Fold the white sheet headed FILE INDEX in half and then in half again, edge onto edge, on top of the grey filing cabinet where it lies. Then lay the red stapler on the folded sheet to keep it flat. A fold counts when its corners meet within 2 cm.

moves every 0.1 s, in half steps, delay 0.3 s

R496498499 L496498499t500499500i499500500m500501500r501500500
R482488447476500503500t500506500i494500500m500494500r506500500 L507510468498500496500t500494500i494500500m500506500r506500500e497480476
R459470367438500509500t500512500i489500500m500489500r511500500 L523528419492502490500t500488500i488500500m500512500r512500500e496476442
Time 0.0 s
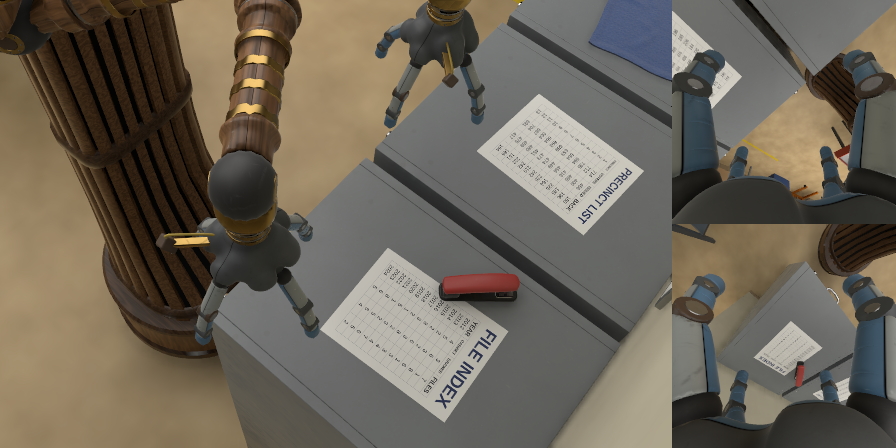C562 R480770362500600500565500576195t500390679i609500679m500609679r391500679e475710466 L552785468500600500435500424195t500610679i610500679m500390679r390500679e561736570

R453444319416498514500t500511500i489500500m500489500r511500500 L535540386490504486500t500489500i488500500m500512500r512500500e497498418
R461416307408496515500t500508500i489500500m500489500r511500500 L538544376488504485500t500492500i489500500m500511500r511500500e496518408
R471382324406494514500t500505500i489500500m500489500r511500500 L538544379488502485500t500495500i489500500m500511500r511500500e495532410
R481352352405492516500t500505500i489500500m500489500r511500500 L538544383487504484500t500495500i489500500m500511500r511500500e491532412
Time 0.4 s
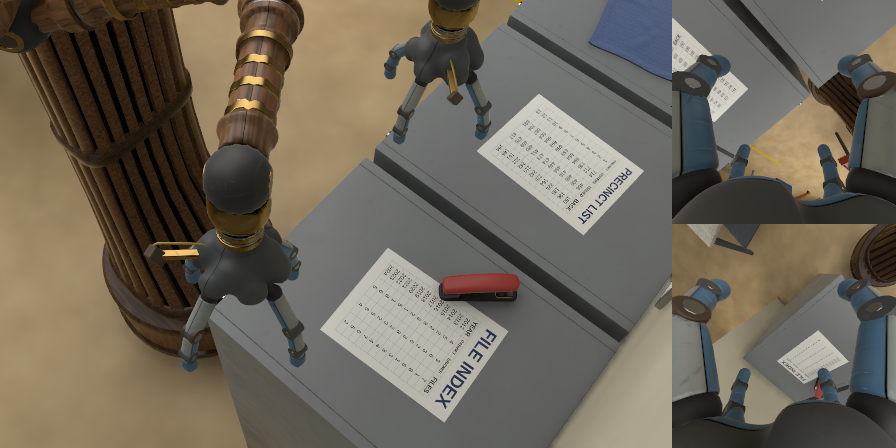C562 R475765343495596471564525572181t500400679i601500679m500601679r400500679e476715465 L556789457504600497434500425181t500600679i600500679m500400679r400500679e561733564

R490326385402492516500t500506500i489500500m500489500r511500500 L537542388486504486500t500494500i489500500m500511500r511500500
R499308415403490515500t500507500i489500500m500489500r511500500 L536542389486504486500t500492500i489500500m500511500r511500500
R501350452427490511500t500508500i489500500m500489500r511500500 L535542386485504483500t500492500i489500500m500511500r512500500
R498432484463496504500t500508500i489500500m500489500r511500500 L538544383485502483500t500491500i488500500m500512500r512500500
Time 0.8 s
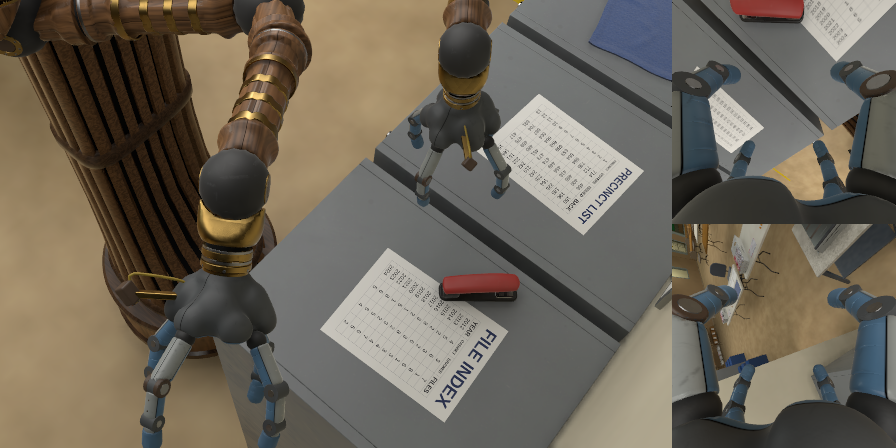C562 R470737303488556418555572542160t500408679i587500679m500587679r413500679e480729461 L566800430513599489432501426159t500592679i586500679m500414679r414500679e559738545

R495484497t500509500i489500500m500489500r511500500 L539544381487502484500t500491500i488500500m500512500r512500500
R497498498494500501500t500509500i488500500m500488500r512500500 L537544380487504484500t500491500i488500500m500512500r512500500
Rt500509500i488500500m500488500r512500500 L525532413488504485500t500491500i488500500m500512500r512500500
Rt500509500i488500500m500488500r512500500 L508512462t500491500i488500500m500512500r512500500
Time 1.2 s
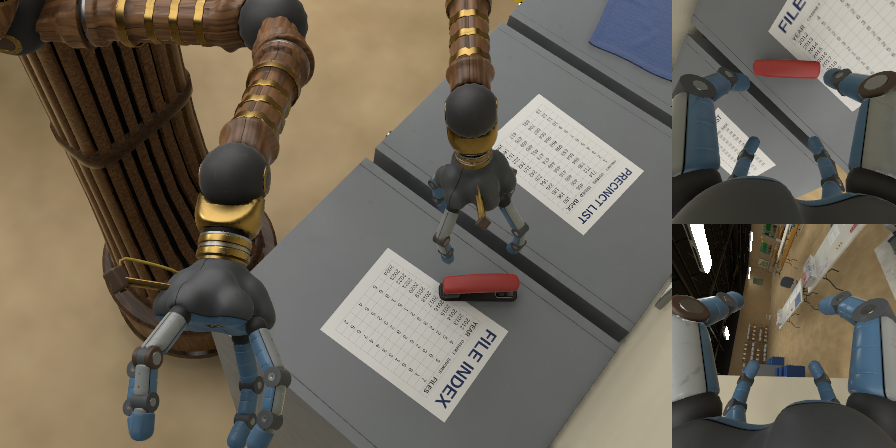C562 R471710294490519402549587512136t500418679i573500679m500574679r426500679e482737459 L576809404522596481431501428134t500581679i573500679m500427679r428500679e554744525

R494496506t500510500i488500500m500488500r512500500 Lt500489500i488500500m500512500r511500500
Rt500512500i487500500m500487500r513500500 Lt500488500i494500500m500505500r505500500
Rt500512500i487500500m500487500r513500500 Lt500488500i496500500m500504500r504500500
Rt500513500i487500500m500487500r513500500 Lm500501500r501500500
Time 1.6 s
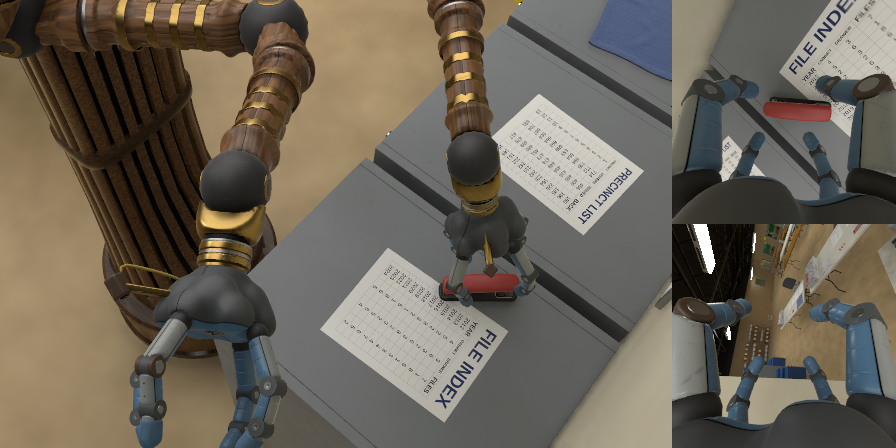C562 R471711293490517402548587510110t500430679i559500679m500559679r441500679e482739459 L580815388528593476430503429108t500569679i558500679m500442679r442500679e547748511

Rt500513499i487500499m500487499r513500499 Lt500493498i487500497m500514497r514500497
Rt500513499i487500499m500487499r513500499 L497500501t500497500i499500500m500501500r501500500
R493500500t500513500i487500500m500487500r513500500 Lt500495499i495500499m500505499r505500499
R493498503t500512500i490500500m500490500r510500500 Lt500498501i505500501m500495501r495500501
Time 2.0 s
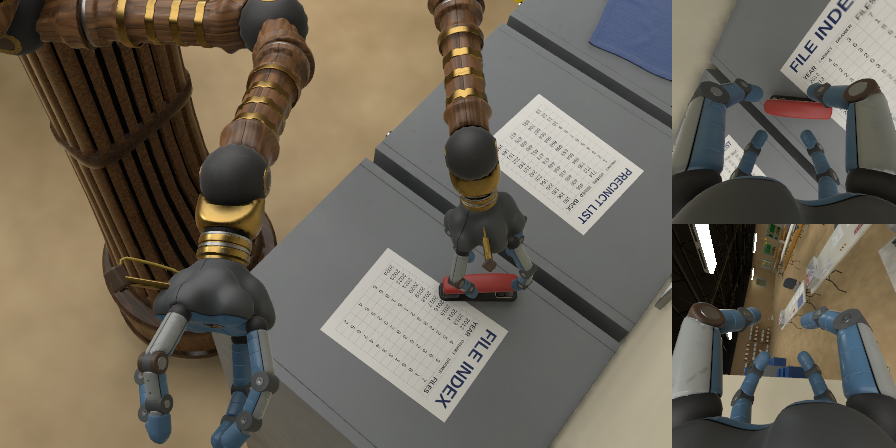C562 R471710294490517402548587510078t500446679i543500679m500543679r456500679e482739460 L581815389529592475430502429089t500556679i552500679m500447679r447500679e548748511

Rt500512500i495500500m500495500r505500500 L495496504
Rt500512500i497500500m500497500r503500500
Rt500503498i492500497m500492497r508500497
R496498502t500510495i481500491m500481491r520500491 Lm500499500
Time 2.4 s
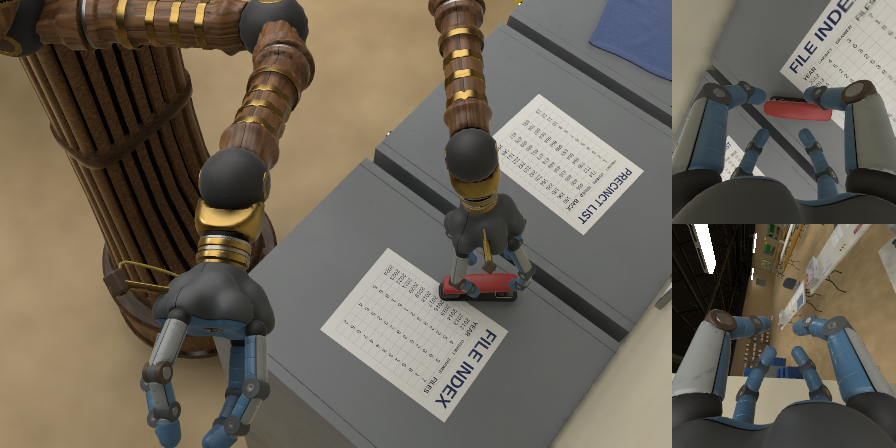C562 R470711293490517402548587510048t500462679i529500679m500529679r471500679e482739460 L580815389529592475430502429080t500551679i549500678m500451678r451500678e548749512

R494492501497500501500t500501500i499500500m500499500r501500500 Lr499500500
R478418504466504504500t500508498i493500497m500493497r507500497 L494510501
R457328510428508507500t500513494i485500491m500485491r514500491 L493522503
R461334522429508505500t500499502i508500503m500508503r492500503 L494522506502500501500
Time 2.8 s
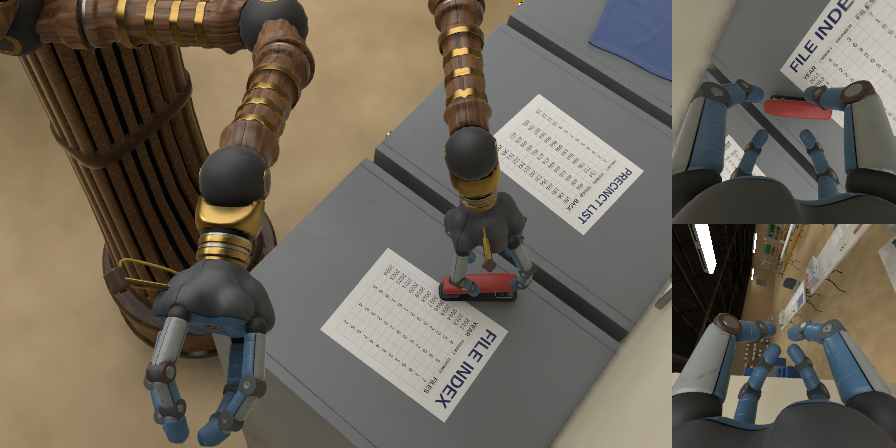C562 R471710294490517402548587510024t500473676i517500674m500517674r483500674e482738460 L581815389529592475430502429083t500552679i551500679m500449679r449500679e548748512

R477394530451506505500 L495512504
R489430531463504504500 L496508502
R490438529469504503500 L498508503
R489440531469504503500 L497508505
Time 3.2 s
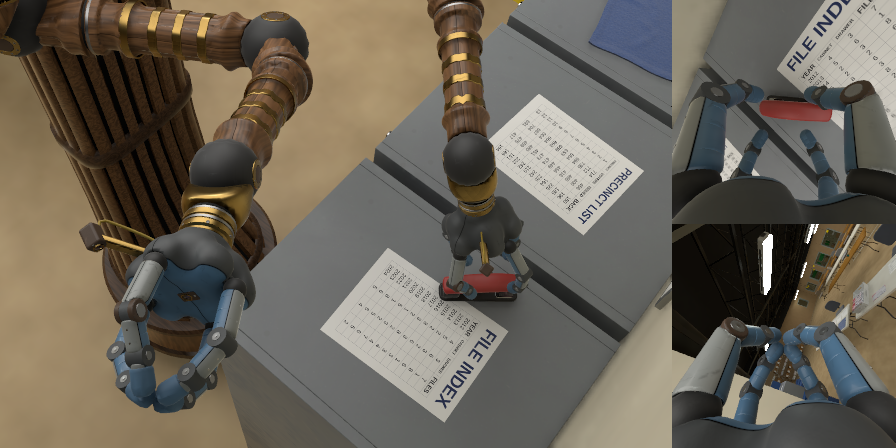C562 R465680297485476404544585472019t500478676i517500674m500517674r483500674e482746456 L580819390528593475430503429083t500552679i551500679m500449679r448500679e548750512

R486438532469504503500e497524476 L495506504
R483438529469504503500e488546453 L496506502e495506489
R485436540465504505500e471592418 L496510502e494518487
R489438555461506508500e458616402 L496512502
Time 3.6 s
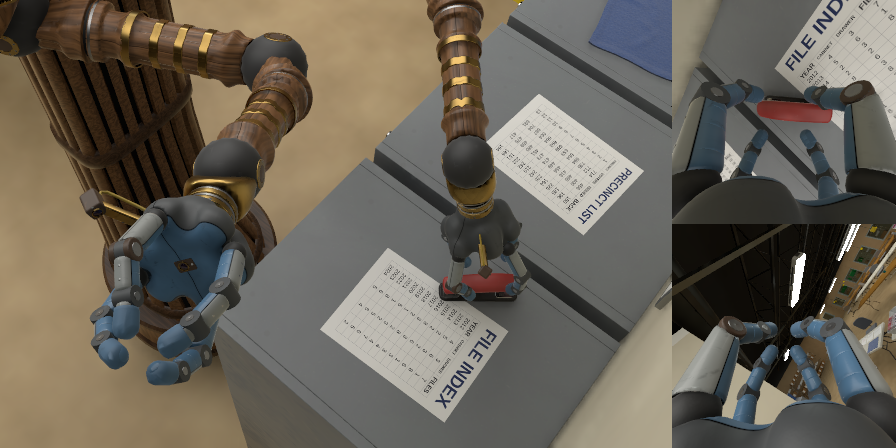C562 R464666303483454413540578452034t500473679i527500679m500527679r473500679e482754452 L580821390528593475430503429083t500552679i551500679m500449679r448500679e548751512

R494436563460506509500e443612392 L494512501
R495430572459506511500e422612368 L496512502
R513440564463508519500e423584378 L496514502
R555460544474516545500e465534448 L496518502
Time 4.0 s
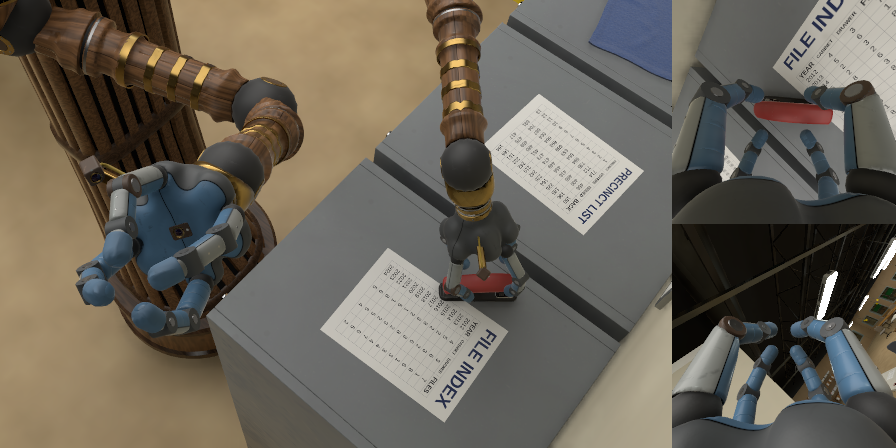C562 R464651313483433428534565432035t500473679i527500679m500527679r473500679e478768441 L580824390528593475430503429083t500552679i551500679m500449679r448500679e548753512

R592474528485524569500e512484515 L497524505
R619496520490528583500e528462541 L500528507
R632520512492528591500e521468533 L502530508
R635554497497524597500e513476521 L499520504
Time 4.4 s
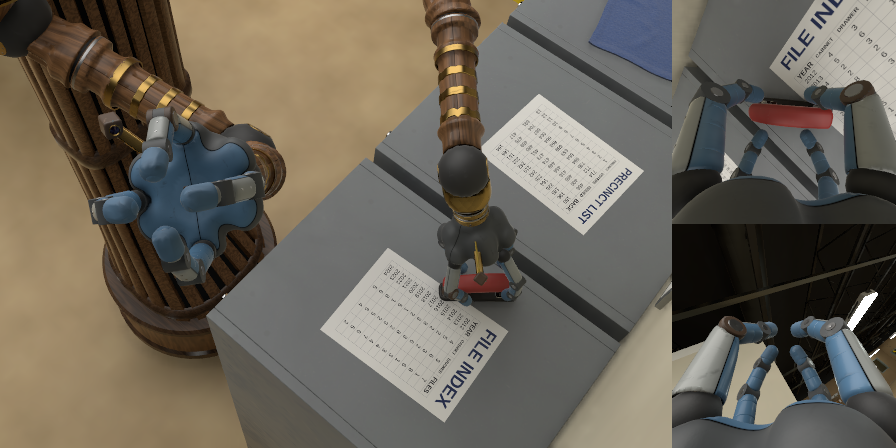C562 R473640323497417444512555417035t500473679i527500679m500527679r473500679e470781427 L579828390528593476430503429083t500552679i551500679m500449679r448500679e548755512

R629586480504522599500e506486509
R608616469505520600500e499496494 L494498498500500500500
R587638464508516599500
R551604474508510570500 L496496499
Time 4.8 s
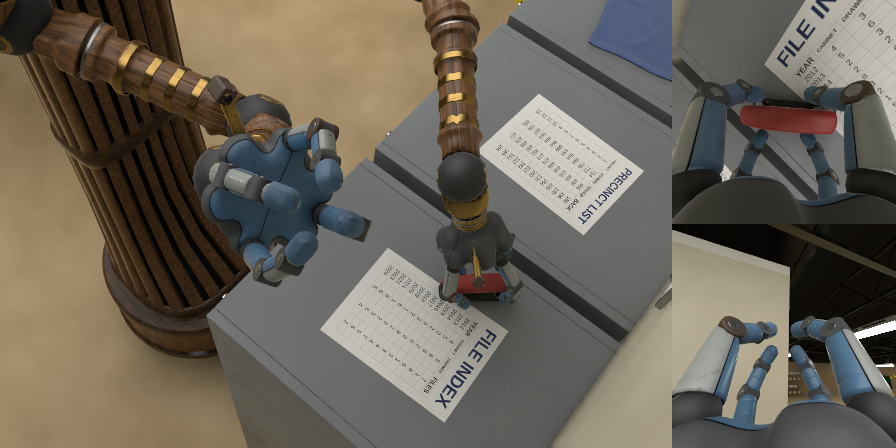C562 R505648324541429443459542419035t500473679i527500679m500527679r473500679e475774436 L580834391528593475430502429083t500552679i551500679m500449679r448500679e548758512

R516542491505504532500
R499506502
hold
hold
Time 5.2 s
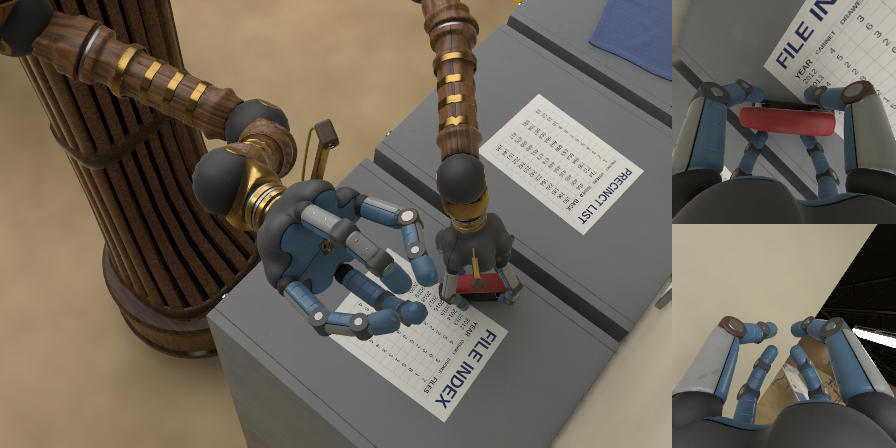C562 R522674317566464435434513426035t500473679i527500679m500527679r473500679e475775435 L580834390528593476430503429083t500552679i551500679m500449679r448500679e548759512

hold
hold
R497496501
hold
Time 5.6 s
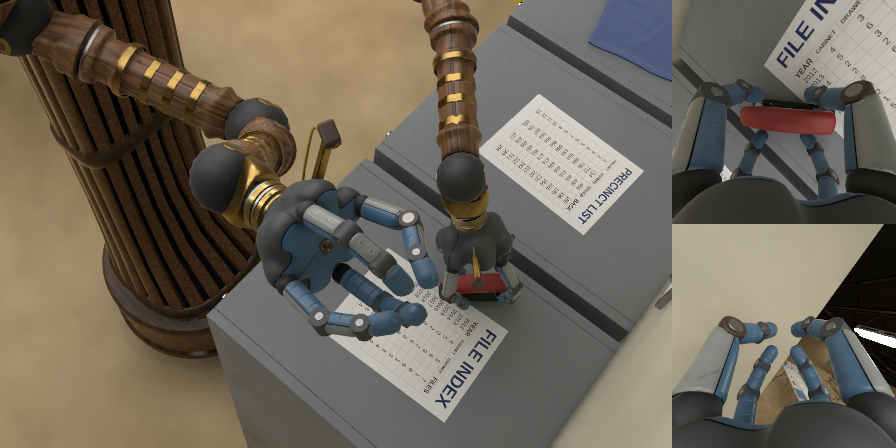C562 R522674317567465434434512426035t500473679i527500679m500527679r473500679e475774435 L580833390528593476430503429083t500552679i551500679m500449679r448500679e548758512

R495496504
hold
hold
Lt500495500i496500500m500504500r504500500
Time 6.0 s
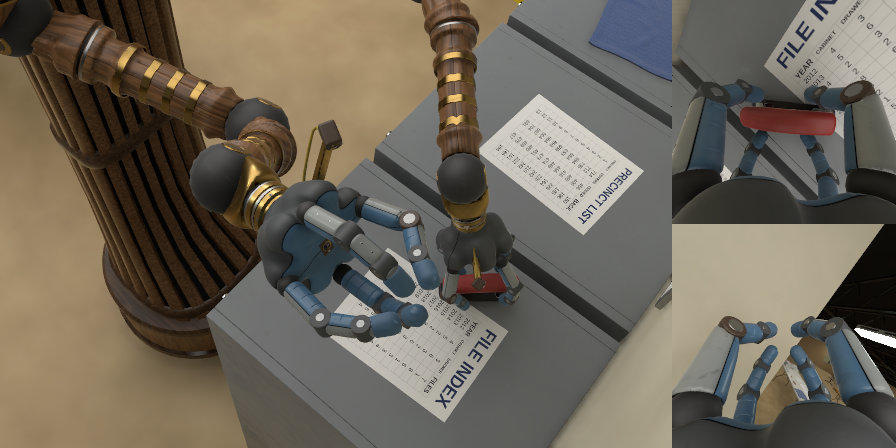C562 R522673317567466434434512426035t500473679i527500679m500527679r473500679e475774434 L580834390528593476430503429083t500552679i551500679m500449679r448500679e548758512

Lt500494500i495500500m500505500r505500500
Lt500494500
Lt500494500i495500500m500505500r505500500
Lt500494500i495500500m500505500r505500500
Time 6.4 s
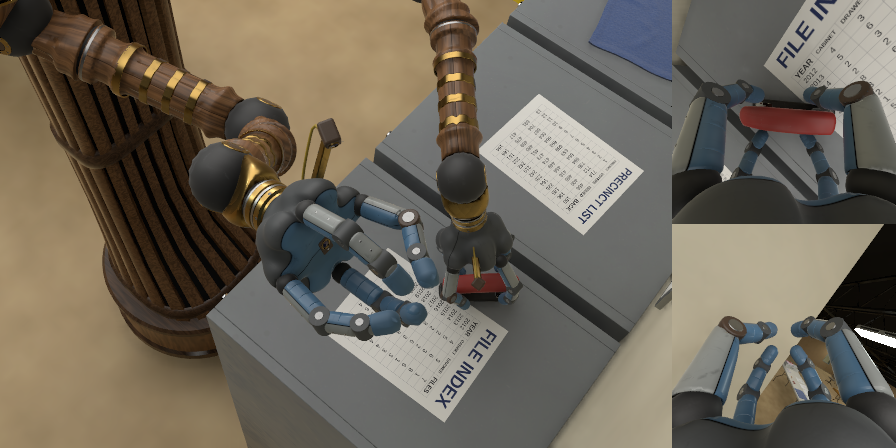C562 R522673317567465434434512426035t500473679i527500679m500527679r473500679e475774435 L580833390528593476430503429079t500549679i549500679m500450679r450500679e548758512

Lt500494500i495500500m500505500r505500500
Lt500494500i495500500m500505500r505500500
Lt500494500i495500500m500505500r505500500
Lt500494500i495500500m500505500r505500500
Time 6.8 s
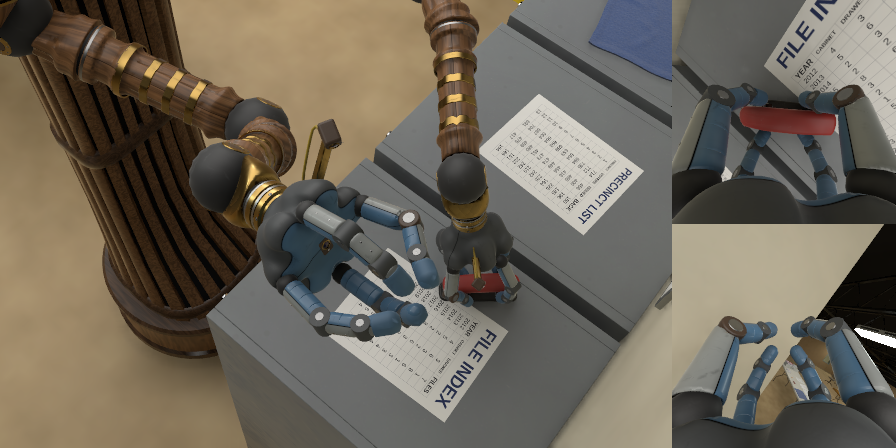C562 R522673317567466434434512426035t500473679i527500679m500527679r473500679e475774435 L580834390528593476430503429065t500541679i543500679m500456679r456500679e548758512

Lt500494500i495500500m500505500r505500500
Lt500499500i495500500m500499500r505500500
Li499500500r505500500
Li501500500r505500500
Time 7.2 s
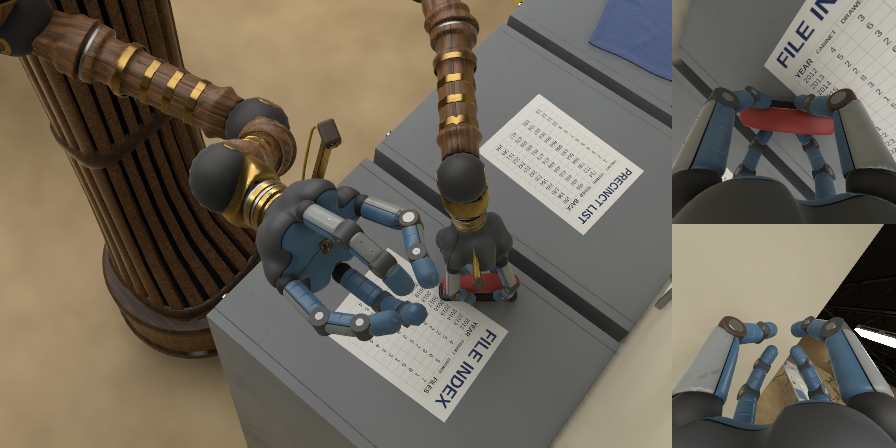C562 R522673317567465434434512426035t500473679i527500679m500527679r473500679e475774435 L580833390528593476430503429053t500534679i538500679m500461679r462500679e548758512

Lr505500500
Lr505500500
Lt500493497i491500497m501509497r508500497
Lt500485493i480500491m500520492r518500491
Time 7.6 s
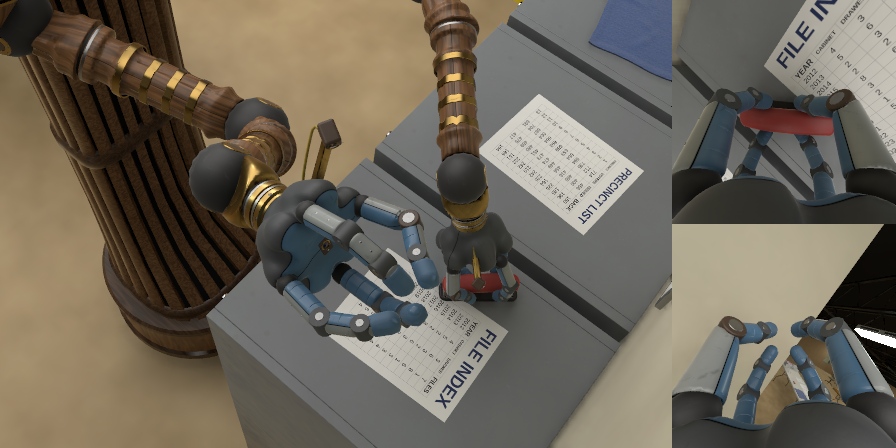C562 R522673317567466434434512426035t500473679i527500679m500527679r473500679e475774435 L580834390528593476430502429054t500533679i537500679m499460679r467500679e548758512

Lt500479490i471500486m500529487r527501485
Lm502525488r526503485
Li481496490m504519490r524508486
Li484494492m505517492r524510487
Li484493492r524511487
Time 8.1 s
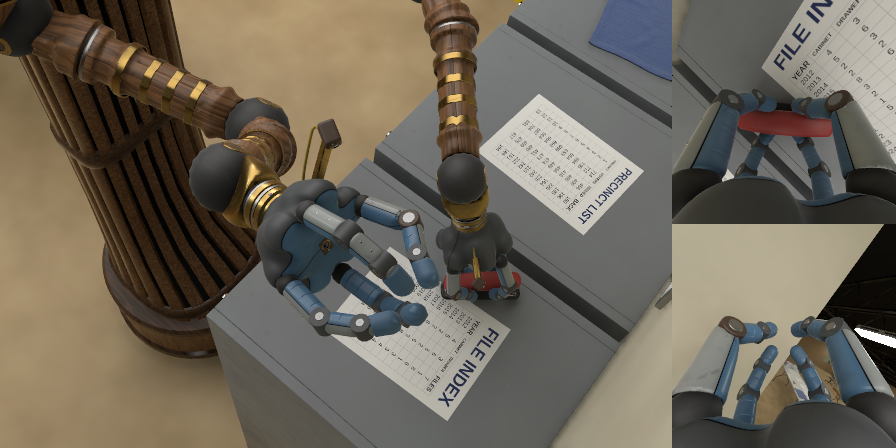C562 R522673317567466434434512426035t500473679i527500679m500527679r473500679e475774435 L580834390528593476430502429039t500527677i528503676m497469676r472495677e548759512

Lr524512487
Li484493492r524513487
Li484492492r523514487
hold
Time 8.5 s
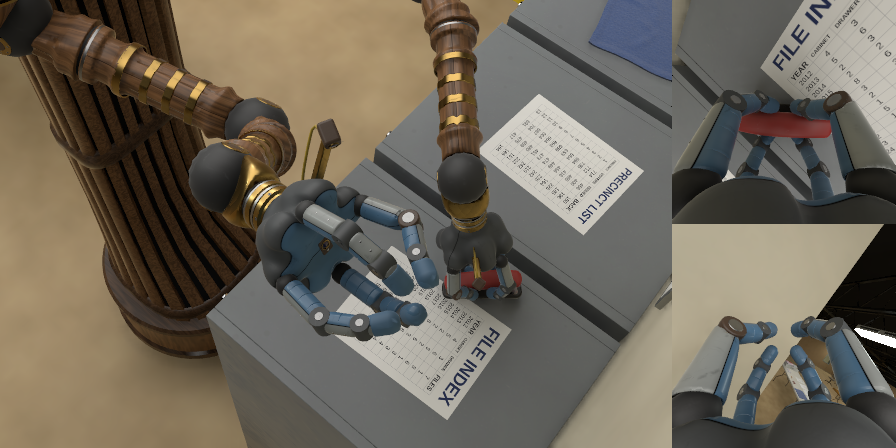C562 R522673317567465434434512426035t500473679i527500679m500527679r473500679e475774435 L580834390528593476430502429036t500526676i526504675m497470676r473494676e548759512

Li484491492m505517491r523516487
hold
Lt499486492i484490492m506517491r523517486
hold
Lt499485492r523519486
L496498502
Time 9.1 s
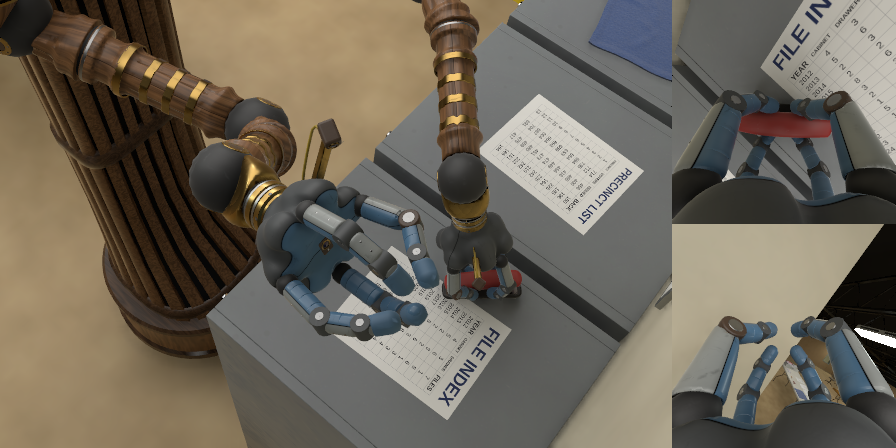C562 R522673317567465434434512426035t500473679i527500679m500527679r473500679e475774435 L580834390528593476430502429036t500526676i526503675m497470676r473495676e548759512

Lt499485492i484489492
L496496502
L494496501
Lt499486492i485488492m508516492
Lt499486492r524518486
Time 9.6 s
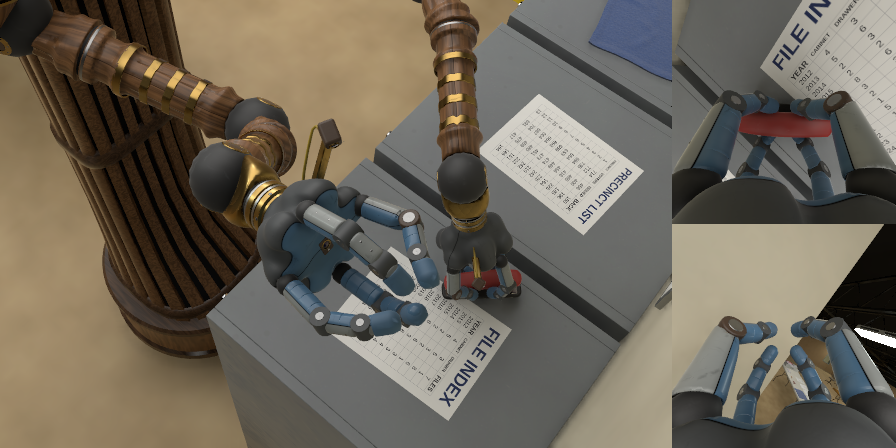C562 R522673317567466434434512426035t500473679i527500679m500527679r473500679e475774435 L580834390528593476430502429036t500526676i526503675m496470676r473496676e548759512

Lt499486492
L498496503t499485492m509517492
L502476504500504500500t498485492
L508450503500510500500t498485492i485487492
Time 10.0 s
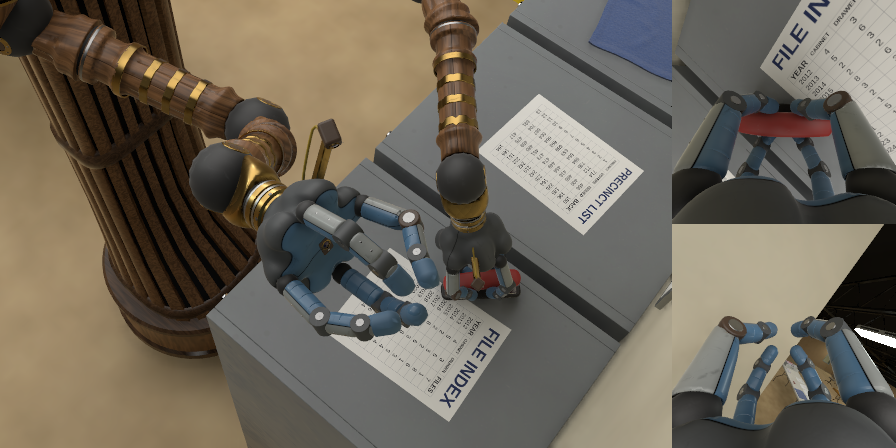C562 R522673317567466434434512426035t500473679i527500679m500527679r473500679e475774435 L579834390528593476430502429036t500526676i526502675m496470676r473496676e548758512

L513450502500520500500t498485492
L518476502500530500500t498485492m510517491
L522492503500536500500t498485492i486487493
L525496502500536500500t498485492
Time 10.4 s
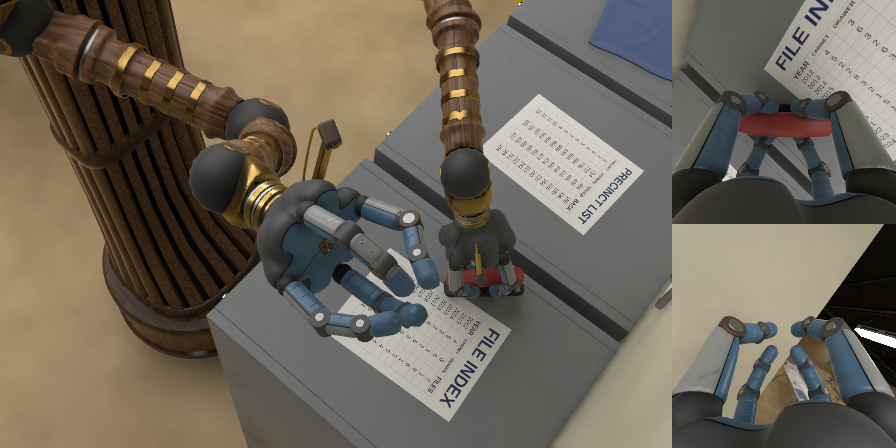C562 R522673317567466434434512426035t500473679i527500679m500527679r473500679e475774435 L581829390527593475427502432036t500526676i526502675m496470676r473496676e549756513

L526498501500536500500t498486492i486486493
L526498501497536501500t498486492m511517491
L523496501497534501500t498485492
L522496503500534500500t498485492
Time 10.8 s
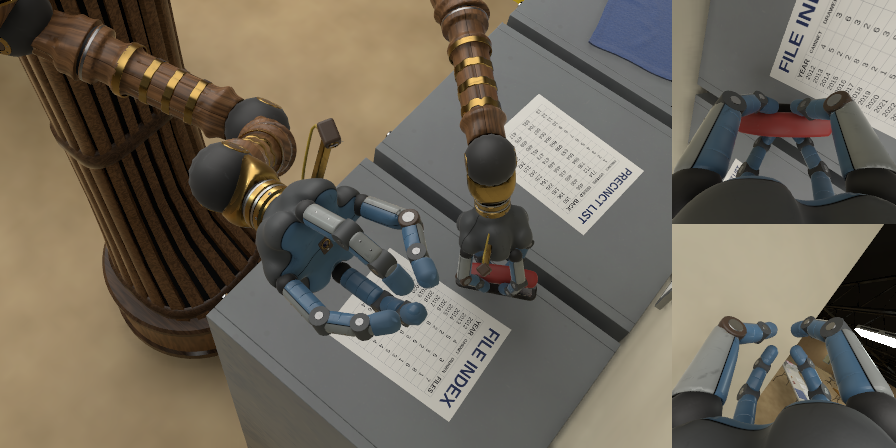C562 R522673317567465434434512426035t500473679i527500679m500527679r473500679e475774435 L585826390520593469412503452036t500526676i526502675m496470676r473496676e550756515

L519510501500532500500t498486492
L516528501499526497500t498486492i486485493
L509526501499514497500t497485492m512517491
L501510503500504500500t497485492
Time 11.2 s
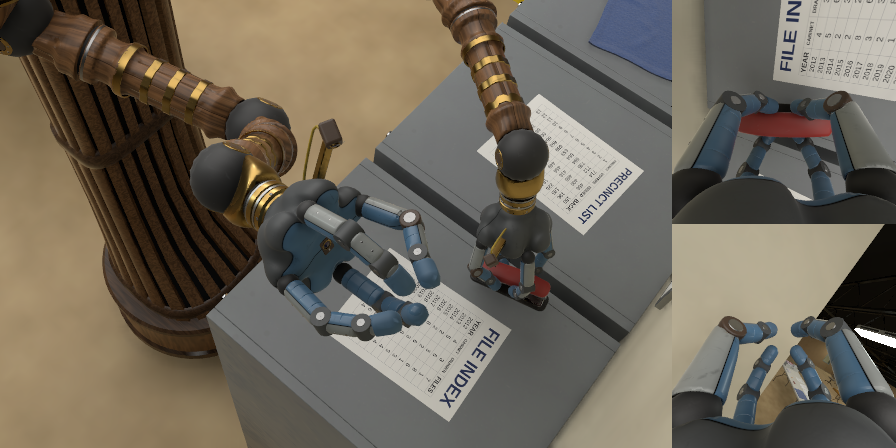C562 R522673317567466434434512426035t500473679i527500679m500527679r473500679e475774435 L591826389510593464402502478036t500526676i526502675m496470676r473496676e549759514

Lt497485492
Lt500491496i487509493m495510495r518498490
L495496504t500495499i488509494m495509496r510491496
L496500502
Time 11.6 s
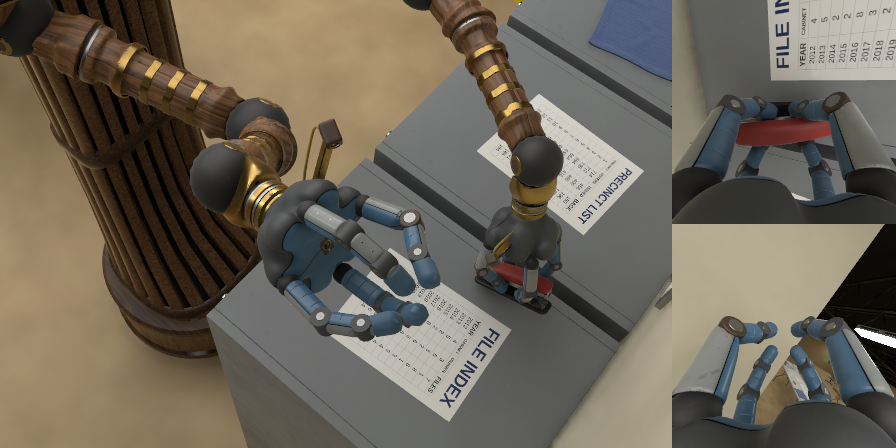C562 R522673317567466434434512426035t500473679i527500679m500527679r473500679e475774435 L594831389505593463400502491019t500519673i518491672m505481671r480502673e548763512

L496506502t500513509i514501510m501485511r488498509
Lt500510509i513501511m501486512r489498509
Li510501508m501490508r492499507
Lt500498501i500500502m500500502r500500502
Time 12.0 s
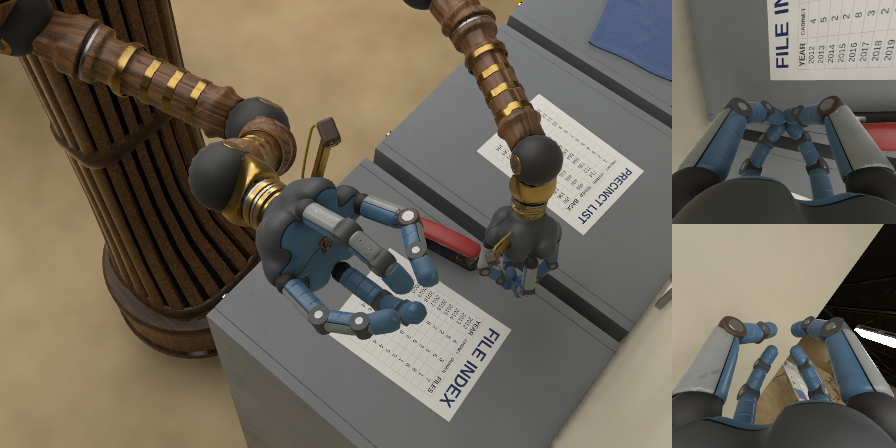C562 R522673318567465434434512426035t500473679i527500679m500527679r473500679e475774435 L594831389506593463400502490004t500511670i511499668m499488668r488502670e548763512

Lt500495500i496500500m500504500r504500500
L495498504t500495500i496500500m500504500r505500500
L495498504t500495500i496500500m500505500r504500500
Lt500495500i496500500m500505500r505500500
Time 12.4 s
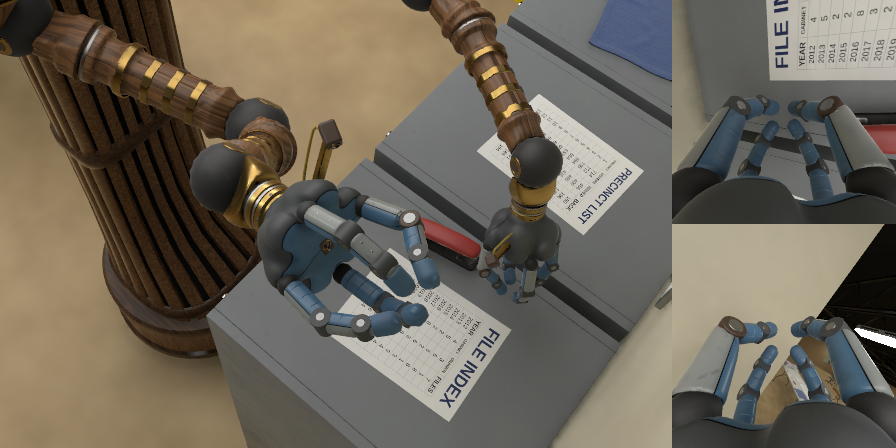C562 R522673317567466434434512426035t500473679i527500679m500527679r473500679e475774435 L594832389506593463401502490026t500521679i522500679m500475679r479500679e548763512

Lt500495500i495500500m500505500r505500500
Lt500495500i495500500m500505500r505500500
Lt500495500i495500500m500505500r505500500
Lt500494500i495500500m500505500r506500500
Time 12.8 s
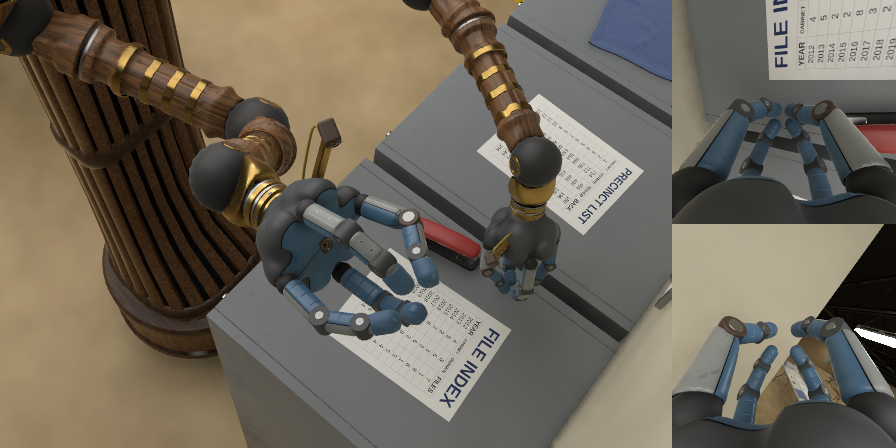C562 R522673317567465434434512426035t500473679i527500679m500527679r473500679e475774435 L594832389506593463401502490014t500514679i518500679m500481679r484500679e548763512

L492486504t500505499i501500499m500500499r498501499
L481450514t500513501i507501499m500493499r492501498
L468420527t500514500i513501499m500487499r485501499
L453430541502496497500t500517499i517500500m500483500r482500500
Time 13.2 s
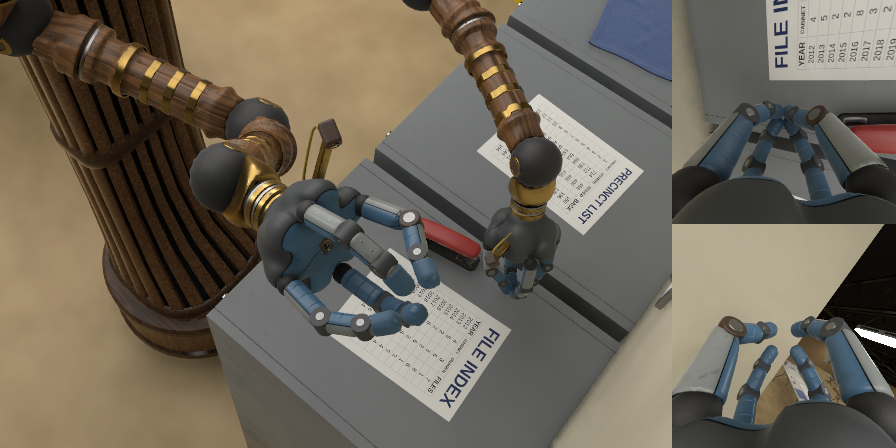C562 R522673317567466434434512426035t500473679i527500679m500527679r473500679e475774435 L594832389506593463401502490004t500510680i513499680m500486679r488499680e548763512

L440454549503492492500t500517499i519500501m500482501r481500501
L430472557505490489500t500518499i519500501m500482501r482500500
L423488564505488489500t500517499i519500500m500481500r481500500
L417496567506486487500t500514500i516500500m500484500r484500500
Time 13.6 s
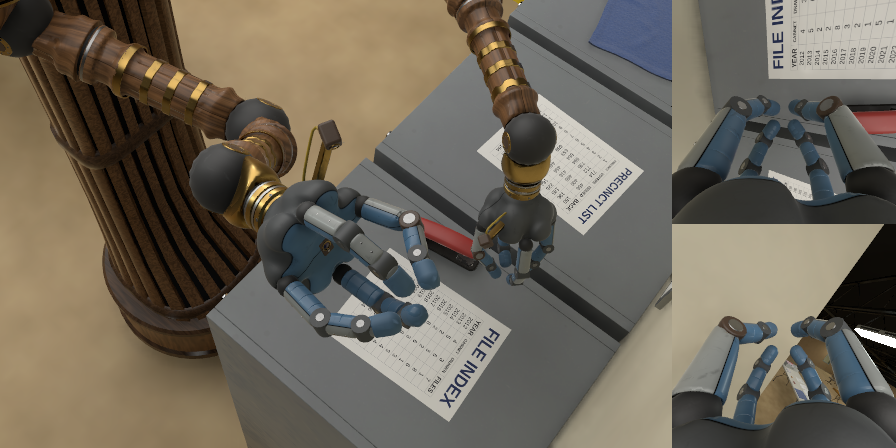C562 R522673317567465434434512426035t500473679i527500679m500527679r473500679e475774435 L588820394508593464401504489030t500525680i524500678m500475678r475500679e553756521

L413498569508484488500t500509500
L431496552506488492500
L466498525
hold
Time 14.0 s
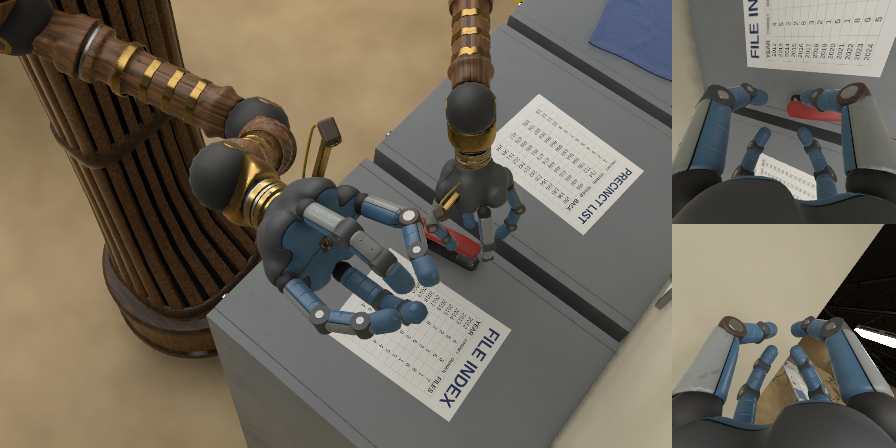C562 R522673318567465434434512426035t500473679i527500679m500527679r473500679e475774435 L573816408520592467403514480075t500548679i547500679m500453679r453500679e558748536

hold
L499500502
L496498502
R491492503
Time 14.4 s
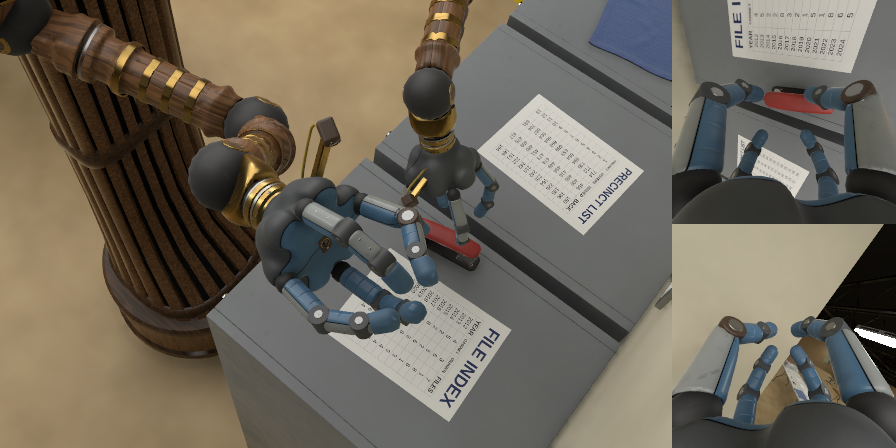C562 R522673318567465434434512426035t500473679i527500679m500527679r473500679e475774434 L564816415526592470405519475084t500552679i552500679m500448679r448500679e559744539

R488484504499500497500e496496488 L494496501501500498500
R484478502e492500480
R483472500498502496500e491496474
R481464499499502494500e489496473
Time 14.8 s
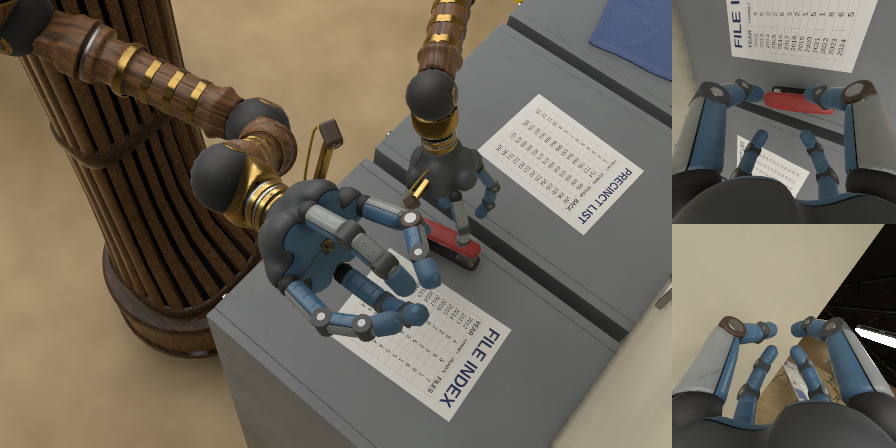C562 R522673317567466434434512426035t500473679i527500679m500527679r473500679e475774434 L565816415525592471405518475084t500552679i552500679m500448679r448500679e559744539

R479456503499502494500e486494467
R475448505497502493500e484492463
R474444507496502492500e482492462 L496498502
R472440510496502492500e478490454
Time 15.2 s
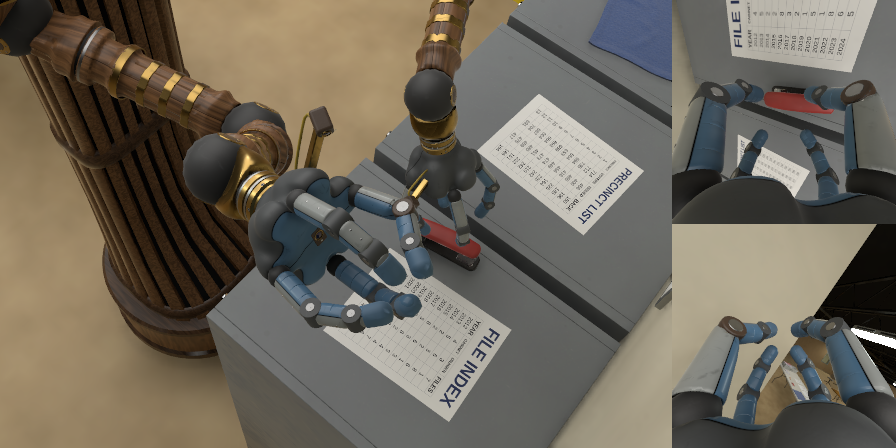C562 R519667317565463434434514427035t500473679i527500679m500527679r473500679e473773430 L565816415526592471405519475084t500552679i552500679m500448679r448500679e559744539

R472438510496502492500e474490449
R473436511496500492500e469492446 L496498502
R474436514494500491500e467490444
R474438517493500493500e466488446
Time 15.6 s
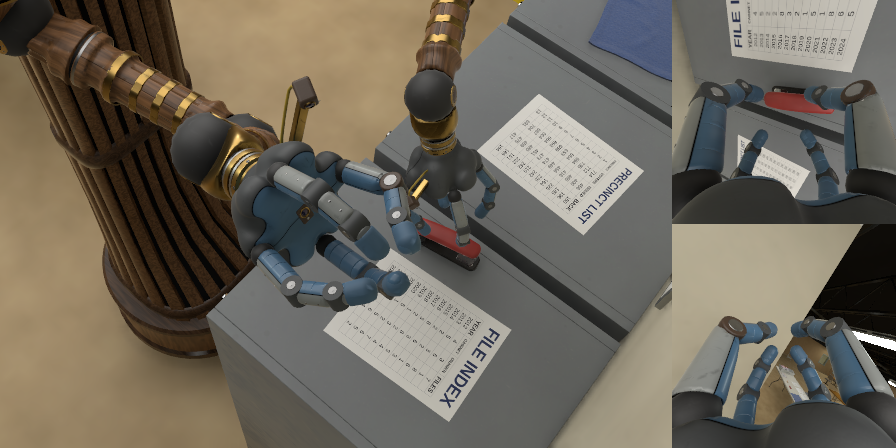C562 R515655318562459433433516428035t500473679i527500679m500527679r473500679e470770423 L565816415526592471405519475084t500552679i552500679m500448679r448500679e559744539

R481440518494500494500e458492441
R484444520494500494500e455488438
R488452518494500494500e452492442 Le498512492
R493458517494500494500e451492443
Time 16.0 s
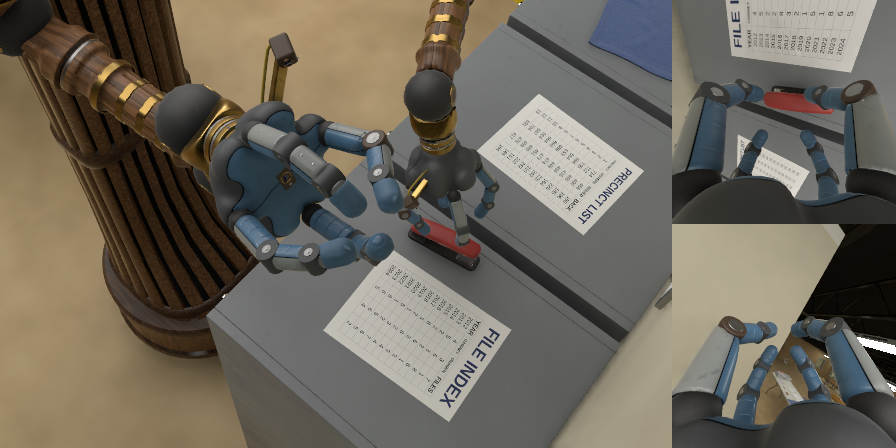C562 R510641321559453434433517428035t500473679i527500679m500527679r473500679e463768412 L565816415526592471405519475084t500552679i552500679m500448679r448500679e559744539

R497466515493500496500e445494442
R502472516e442488442
R506482513496498499500e439492444
R508488513494498498500e436490445
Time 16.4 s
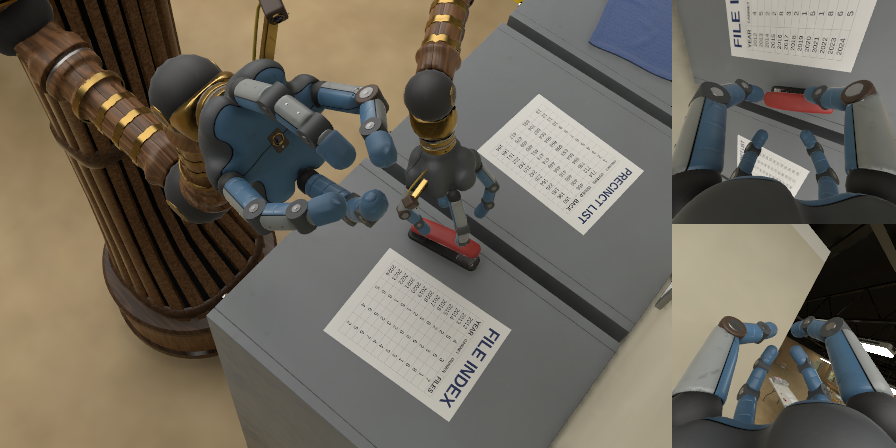C562 R508630324556448435433518428035t500473679i527500679m500527679r473500679e454765399 L565816415526592471405519475084t500552679i552500679m500448679r448500679e559745539

R510494514e435490449
R511498519496496502500e437482453
R514500529495494504500e432480454
R518508531495494504500e430482458
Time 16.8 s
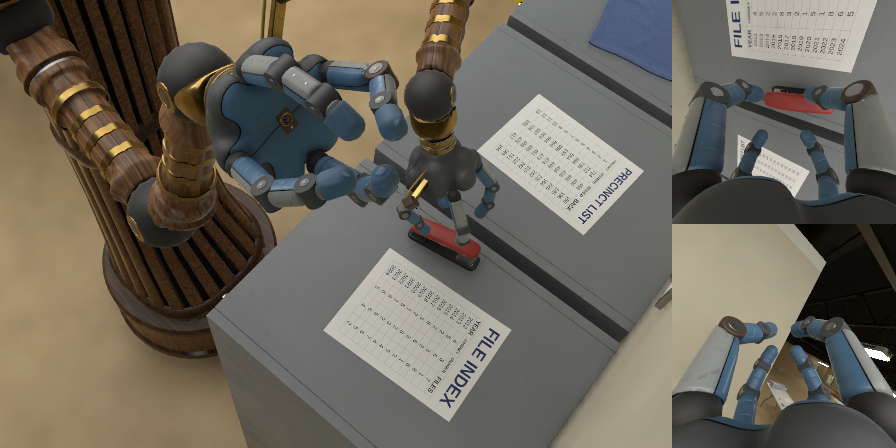C562 R510626327555445437433517427035t500473679i527500679m500527679r473500679e441762387 L565816415526592471405519475084t500552679i552500679m500448679r448500679e559745539

R519518525497494505500e434482463
R522532514499494509500e437484468
R523542506501494510500e436484469
R520548499502496508500e432480471
